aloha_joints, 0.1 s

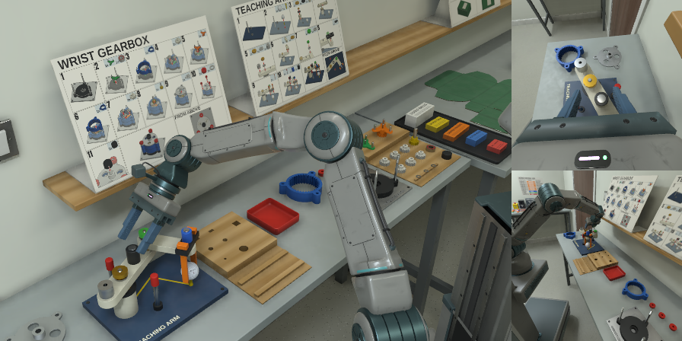R joints 92 44 54 88 13 55 -88, 489 -397 177, 61 36 -71, 51 -86 0, 60. Torso joints 431. Base. Camera 473 632 989, -21 -82 -54, -97 25 0
[1.610, 0.763, 0.936, 1.531, 0.224, 0.960, -1.534, 0.55, 0.431, 0.000, 0.000, 0.000]

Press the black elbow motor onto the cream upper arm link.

[1.730, 0.617, 1.026, 1.671, 0.305, 0.967, -1.539, 0.55, 0.431, 0.000, 0.000, 0.000]
